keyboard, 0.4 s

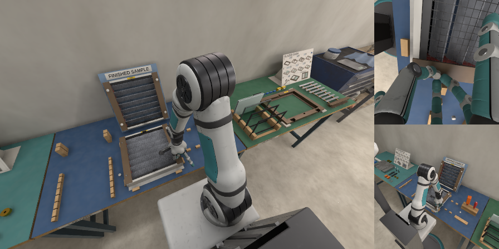R -54 778 409, 1 100 0, 37 0 93, 14, tips 0 -14 146, 106 -34 136, 9 12 147, -9 13 146, -109 -36 133. Base. Camera 845, 0 76 64, 100 0 0

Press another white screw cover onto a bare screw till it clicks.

> r2 s1 x2
